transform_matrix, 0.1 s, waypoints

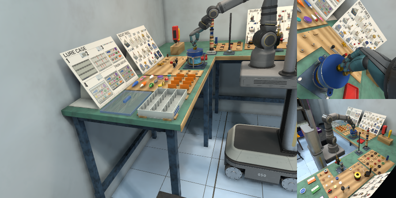R 459 58 940, 1 0 -100, 100 -1 1, 0, tips 13 49 99, 19 38 103, 4 33 100. Base. Camera 167 1428 1223, 40 -82 -42, -91 -39 -11
matrix: 0.006 1.000 0.005 0.459 1.000 -0.006 -0.001 0.058 -0.001 0.005 -1.000 0.940; gripper: 0.000; thumb: 0.013 0.049 0.099; index: 0.019 0.038 0.103; middle: 0.004 0.033 0.100
base: 0.000 0.000 0.000

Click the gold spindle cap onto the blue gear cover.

matrix: 0.005 1.000 0.013 0.458 1.000 -0.005 0.002 0.058 0.002 0.013 -1.000 0.932; gripper: 0.001; thumb: 0.017 0.068 0.086; index: 0.015 0.026 0.096; middle: 0.003 0.026 0.095
base: 0.001 -0.001 -0.001
